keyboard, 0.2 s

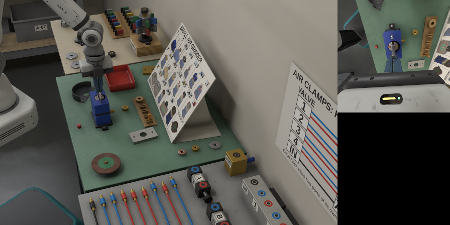R -248 971 1377, 1 100 -1, 95 -1 32, 3. Base. Camera 1128, 0 62 79, 100 -1 0

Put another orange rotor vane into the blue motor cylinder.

> f2 w1 q1 x3
